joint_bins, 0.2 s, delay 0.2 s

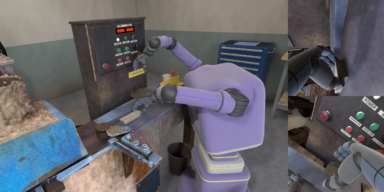R joints 146 22 -101 91 -87 102 -72, 551 -136 1157, 9 10 -99, 71 -70 -1, 66, tips 17 -1 106, 26 81 107, 7 81 107. L joints 115 -1 -113 99 38 -86 60, 577 -21 905, 53 53 -65, -78 62 -13, 40, tips 14 -13 105, 26 -69 106, 7 -69 106. Torso joints 228. Camera 529 1010 1496, 1 -91 -42, -100 2 -5

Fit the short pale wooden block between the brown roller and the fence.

128 128 128 128 128 128 128 204 128 128 128 128 128 128 128 128 128 127 134 127 123 126 137 122 77 129 127 128 128 128 128 128 128 128 128
